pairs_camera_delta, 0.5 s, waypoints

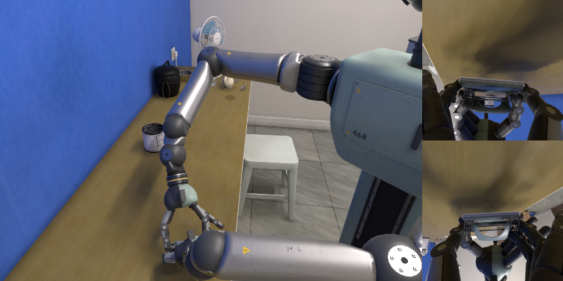R -64 267 822, 19 97 -18, 96 -14 25, 89, tips 0 -56 149, 23 104 128, 0 51 148, -23 34 148. L -61 296 811, -19 27 94, -96 16 -24, 100, tips 0 58 145, 23 -103 129, 0 -60 147, -23 -103 129. Camera 724, 1 -86 -52

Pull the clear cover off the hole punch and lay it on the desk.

R: position x=+0 y=-1 z=+0 rotation rx=+0.0 ry=+0.6 rz=+0.3 grip=-15 thumb thumb_x=+0 thumb_y=+18 thumb_z=+1 index index_x=+0 index_y=+0 index_z=+0 middle middle_x=+0 middle_y=-14 middle_z=+0 ring ring_x=+0 ring_y=-13 ring_z=-2 | L: position x=+0 y=+3 z=+2 rotation rx=+0.0 ry=-0.1 rz=+0.0 grip=-14 thumb thumb_x=+0 thumb_y=-17 thumb_z=+1 index index_x=+0 index_y=-1 index_z=+0 middle middle_x=+0 middle_y=+21 middle_z=+2 ring ring_x=+0 ring_y=-1 ring_z=+0
